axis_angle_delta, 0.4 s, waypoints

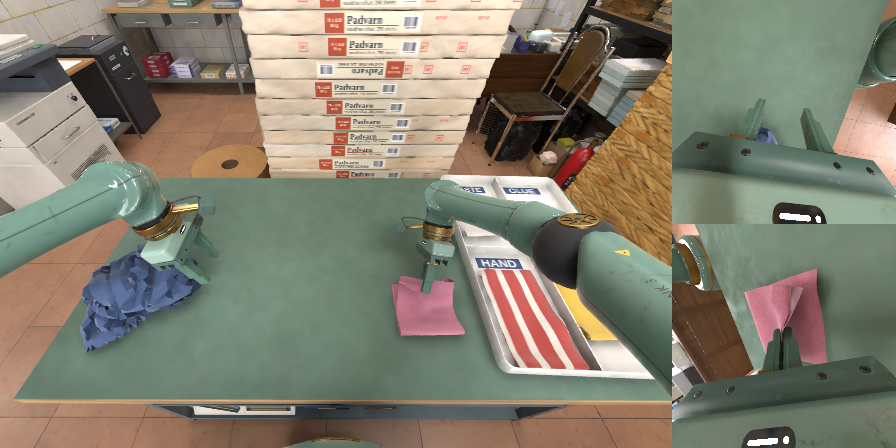R 446 -213 870, -60 14 -79, 80 0 -60, 2. L 425 258 992, 0 -26 -97, -100 0 0, 50. Base. Head 0 48. Camera 119 0 1455, 67 0 -74, 0 -100 0

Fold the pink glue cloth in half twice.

right position: 0.5 0.0 -0.1; rotation: -0.01 -1.00 0.01 1.3; gripper: 2.0
left position: 0.0 0.0 0.0
head: -0.1 0.0
